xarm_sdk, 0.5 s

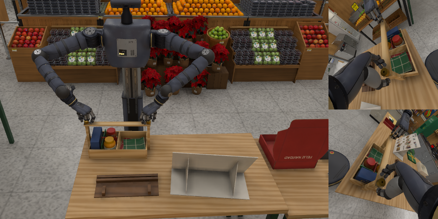R 454 -223 221, 0 0 -100, 10 99 0, 40, tips 14 19 124, 24 74 125, 6 74 125, -10 40 66, -22 39 59. L 449 145 220, 0 1 -100, -31 95 1, 40, tips 15 -19 124, 24 -74 126, 6 -74 125, -10 -40 66, -22 -39 59. Base. Camera 1832 193 1231, -83 3 -56, 1 100 2
right.set_servo_cartesian([453.9, -222.6, 220.5, -179.9, -0.1, 174.2])
right.set_gripper_position(357)
right.move_thumb(14.4, 18.8, 123.9)
right.move_index(24.2, 73.8, 125.4)
right.move_middle(6.0, 74.5, 125.0)
right.move_ring(-10.2, 40.2, 65.7)
right.move_little(-21.6, 39.3, 59.0)
left.set_servo_cartesian([448.6, 144.6, 219.6, 179.6, 0.0, -161.8])
left.set_gripper_position(353)
left.move_thumb(15.2, -19.3, 124.1)
left.move_index(23.9, -74.1, 125.6)
left.move_middle(6.0, -74.3, 125.4)
left.move_ring(-9.8, -40.1, 66.1)
left.move_little(-21.6, -39.5, 59.1)
base.move(0.0, 0.0, 0.0)

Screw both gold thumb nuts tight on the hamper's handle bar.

right.set_servo_cartesian([453.6, -222.9, 220.2, -180.1, 0.0, 206.9])
right.set_gripper_position(359)
right.move_thumb(14.4, 18.7, 123.9)
right.move_index(24.2, 73.8, 125.3)
right.move_middle(5.5, 75.0, 125.0)
right.move_ring(-10.3, 40.4, 65.3)
right.move_little(-21.3, 39.3, 58.6)
left.set_servo_cartesian([448.6, 143.3, 220.0, 179.5, -0.1, -129.0])
left.set_gripper_position(354)
left.move_thumb(15.2, -19.0, 124.2)
left.move_index(23.9, -74.3, 125.6)
left.move_middle(5.8, -73.7, 125.4)
left.move_ring(-9.9, -40.1, 65.9)
left.move_little(-21.4, -39.5, 58.8)
